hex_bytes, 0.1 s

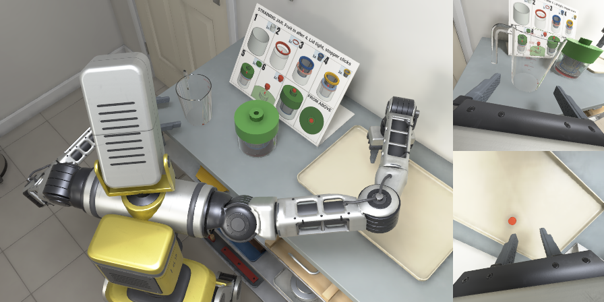R 367 1106 747, -1 100 0, -100 -1 1, 46. L -267 1160 1004, 89 26 37, 38 -1 -93, 110. Base. Camera 1229, -6 81 58, 100 7 0

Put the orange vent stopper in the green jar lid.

837740877800800800951800800800800800800000800800800
